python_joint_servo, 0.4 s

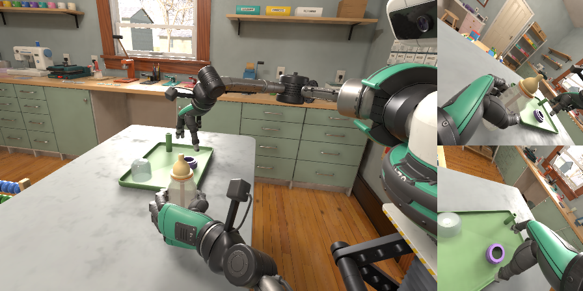R joints 100 47 -80 97 -129 100 -88, 613 -253 893, 0 0 -100, 67 -75 0, 96, tips 15 -12 123, 23 106 124, 6 106 125, -10 41 66, -21 39 60. L joints 39 49 -47 120 7 -20 127, 550 14 883, 23 -96 -18, -97 -23 -2, 47, tips 16 -14 124, 21 -75 125, 5 -76 125, -13 -78 121, -28 -87 110. Torso joints 154. Base. Camera 423 410 1174, 13 -91 -39, -99 -16 5
right.servo_j([1.739, 0.823, -1.399, 1.701, -2.260, 1.749, -1.528])
right.gripper.move(0.096)
right.move_thumb(0.015, -0.012, 0.123)
right.move_index(0.023, 0.106, 0.124)
right.move_middle(0.006, 0.106, 0.125)
right.move_ring(-0.010, 0.041, 0.066)
right.move_little(-0.021, 0.039, 0.060)
left.servo_j([0.685, 0.849, -0.817, 2.091, 0.131, -0.351, 2.214])
left.gripper.move(0.047)
left.move_thumb(0.016, -0.014, 0.124)
left.move_index(0.021, -0.075, 0.125)
left.move_middle(0.005, -0.076, 0.125)
left.move_ring(-0.013, -0.078, 0.121)
left.move_little(-0.028, -0.087, 0.110)
torso.move(0.154)
base.move(0.000, 0.000, 0.000)

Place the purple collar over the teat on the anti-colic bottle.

right.servo_j([1.654, 0.816, -1.447, 1.700, -2.322, 1.673, -1.463])
right.gripper.move(0.078)
right.move_thumb(0.015, 0.000, 0.125)
right.move_index(0.023, 0.094, 0.125)
right.move_middle(0.006, 0.093, 0.125)
left.servo_j([0.687, 0.848, -0.821, 2.087, 0.134, -0.354, 2.213])
left.gripper.move(0.033)
left.move_thumb(0.016, -0.049, 0.115)
left.move_index(0.020, -0.055, 0.121)
left.move_middle(0.005, -0.062, 0.121)
left.move_ring(-0.013, -0.073, 0.121)
left.move_little(-0.028, -0.088, 0.110)
